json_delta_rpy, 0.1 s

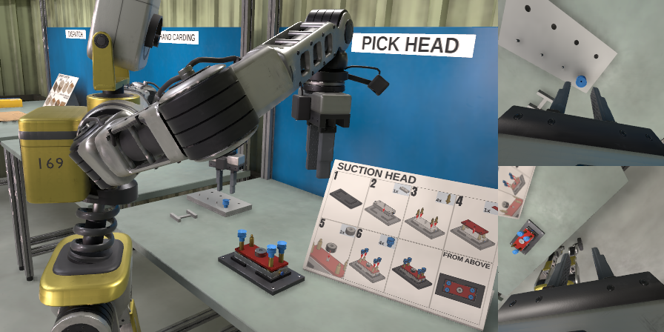R 379 -278 373, 0 0 -100, 0 -100 0, 40. L 342 464 85, 0 0 -100, 78 -62 0, 38. Base. Camera 133 -929 563, 19 94 -27, 98 -19 3

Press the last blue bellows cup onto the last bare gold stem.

{}
